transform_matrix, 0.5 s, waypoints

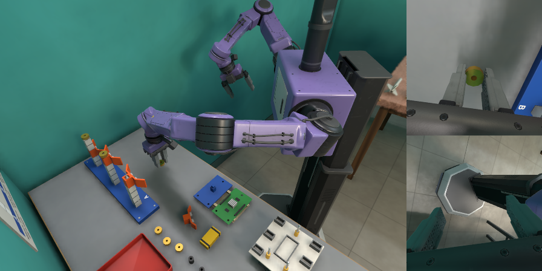R 256 -221 191, -49 -1 -87, -86 16 48, 94. L 580 126 67, 0 0 -100, 63 78 0, 27. Base. Camera 305 772 758, 11 -76 -64, -99 -10 -6
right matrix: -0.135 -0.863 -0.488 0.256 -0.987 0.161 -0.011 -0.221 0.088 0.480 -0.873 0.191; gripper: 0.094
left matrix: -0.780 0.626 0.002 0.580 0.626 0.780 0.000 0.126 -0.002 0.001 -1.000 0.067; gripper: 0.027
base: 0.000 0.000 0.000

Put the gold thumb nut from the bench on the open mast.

right matrix: -0.135 -0.863 -0.487 0.255 -0.987 0.161 -0.011 -0.222 0.088 0.479 -0.873 0.191
left matrix: -0.837 0.547 0.002 0.584 0.547 0.837 -0.001 0.140 -0.003 0.000 -1.000 0.201; gripper: 0.017
